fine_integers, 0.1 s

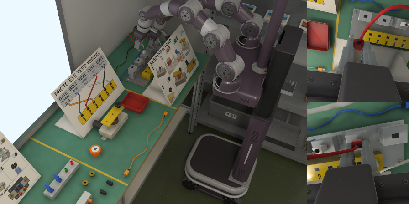R 641 -156 113, 31 -1 -95, -2 -100 0, 17. L 598 96 288, 25 0 -97, -1 -100 0, 17. Base. Camera -136 1421 1456, 29 -61 -73, -90 -44 1
64115,-15635,11338,30967,-284,4886,1696,59766,9640,28810,31136,-151,3946,1695,0,0,0

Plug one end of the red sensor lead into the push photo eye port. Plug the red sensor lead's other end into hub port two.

63788,-15605,10348,30953,-359,4829,0,59808,9626,28788,31139,-150,3933,0,-3,3,0
